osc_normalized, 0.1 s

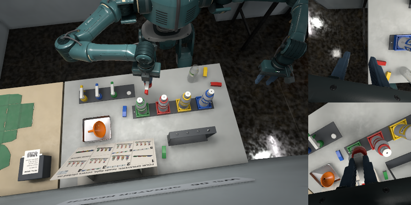R 370 -159 285, -1 0 -100, 23 97 0, 15. L 434 375 254, 14 -4 -99, -26 -97 0, 40. Base. Camera 749 -167 1021, -34 3 -94, 13 99 -1

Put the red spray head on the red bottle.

[0.035, 0.043, -0.005, 0.000, -0.010, 0.177, 0.83, 0.000, 0.000, 0.000, 0.000, 0.000, 0.000, 0.27, 0.000, 0.000, 0.000]
